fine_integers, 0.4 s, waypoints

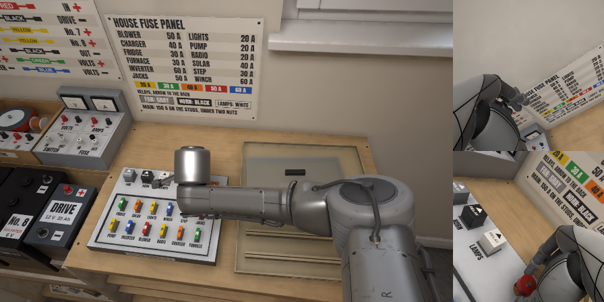R 702 -53 57, 0 -2 -100, 96 27 0, 16, tips 15 28 134, 17 74 135, 7 47 76, -11 43 67. L 688 69 619, 0 0 -100, -100 0 0, 104, tips 9 10 133, 25 -112 135, 7 -113 135, -11 -113 131. Base. Camera 257 -187 711, 65 4 -76, 2 -100 -3
70160,-5311,5717,18948,24875,-188,1601,1493,2816,13356,1743,7400,13495,689,4672,7563,-1055,4339,6719,68796,6923,61891,-22213,22212,29,10370,877,991,13309,2491,-11247,13484,652,-11255,13531,-1135,-11324,13128,0,0,0

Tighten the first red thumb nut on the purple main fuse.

70200,-5337,5914,16646,26619,1,1677,1512,2782,13357,1694,7400,13490,691,4664,7973,-1056,4315,7119,68854,6974,61882,-22218,22219,33,10370,877,991,13309,2491,-11247,13485,652,-11255,13531,-1135,-11324,13129,2,2,0
